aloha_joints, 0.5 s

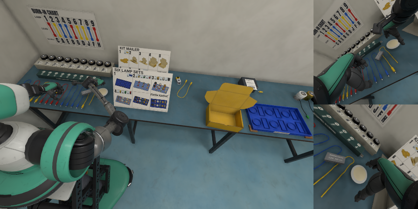R joints 50 12 -56 80 18 -71 44, 577 11 886, 2 0 -100, 99 15 2, 96, tips 15 -12 123, 21 104 125, 4 106 125, -13 107 122, -27 101 104. L joints 44 68 -55 137 30 -76 68, 424 191 978, 11 0 -99, -99 -2 -11, 45, tips 15 -16 124, 21 -77 126, 4 -77 125, -12 -78 122, -28 -80 109. Torso joints 315. Base. Camera -96 -481 1746, 58 3 -82, 12 -99 5
[0.765, 1.188, -0.961, 2.397, 0.530, -1.323, 1.192, 0.47, 0.015, -0.016, 0.124, 0.021, -0.077, 0.126, 0.004, -0.077, 0.125, -0.012, -0.078, 0.122, -0.028, -0.080, 0.109, 0.868, 0.216, -0.982, 1.396, 0.315, -1.237, 0.770, 1.00, 0.015, -0.012, 0.123, 0.021, 0.104, 0.125, 0.004, 0.106, 0.125, -0.013, 0.107, 0.122, -0.027, 0.101, 0.104, 0.315, 0.000, 0.000, 0.000]

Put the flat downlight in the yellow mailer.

[0.765, 1.188, -0.961, 2.398, 0.530, -1.324, 1.192, 0.47, 0.015, -0.017, 0.125, 0.021, -0.077, 0.126, 0.004, -0.077, 0.126, -0.012, -0.077, 0.121, -0.028, -0.080, 0.109, 0.922, 0.102, -0.984, 1.107, 0.328, -1.093, 0.708, 1.00, 0.015, -0.012, 0.123, 0.021, 0.105, 0.125, 0.004, 0.106, 0.125, -0.012, 0.107, 0.121, -0.028, 0.104, 0.102, 0.315, 0.000, 0.000, 0.000]
